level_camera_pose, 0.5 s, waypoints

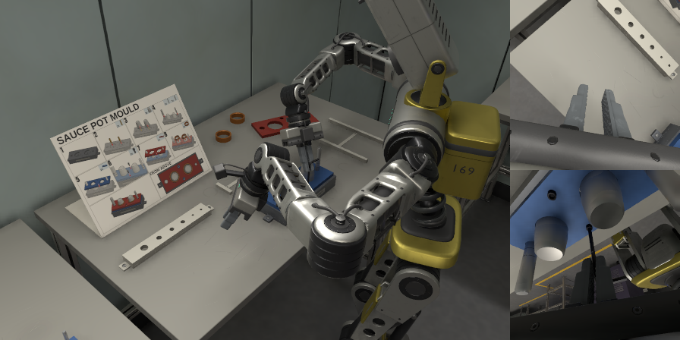R 158 816 1107, 21 85 -49, 92 -1 39, 5. L -60 761 825, -47 88 7, 14 0 99, 20. Base. Camera 944, 0 60 80, 100 -1 0
R539704527521585451592499539005 L485690456453588507514500599020 B500500500

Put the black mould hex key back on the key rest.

R539703527527585455585501553000
